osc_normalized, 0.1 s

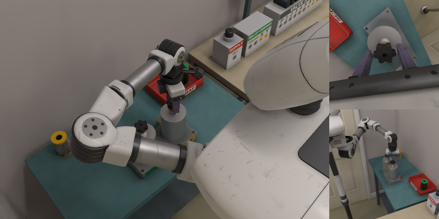R 590 -119 206, 0 0 -100, -89 45 0, 54. Base. Camera 63 400 1091, 46 -42 -78, -71 -70 -4

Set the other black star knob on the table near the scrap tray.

[0.000, 0.000, 0.000, -0.001, 0.001, -0.321, 0.01, 0.000, 0.000, 0.000]
